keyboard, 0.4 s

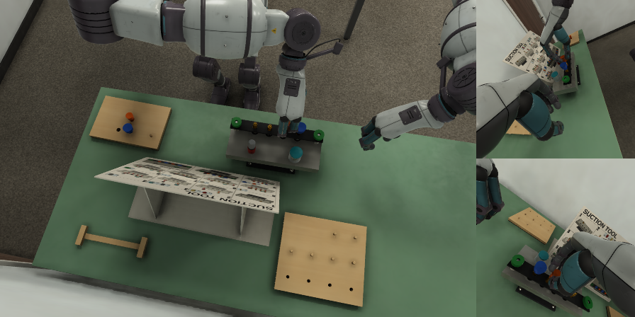R 107 818 416, -4 100 -3, -19 -4 -98, 10, tips 21 41 153, 34 69 154, 9 73 154. L 346 816 364, 0 100 0, 97 0 24, 29, tips 21 -33 153, 33 -82 155, 9 -83 154. Base. Camera 1772, -3 93 36, 100 3 0

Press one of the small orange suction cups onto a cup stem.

R> f2 x10 thumb 1 14 -6 index -1 -6 -3 middle 0 -7 -4 L> x1
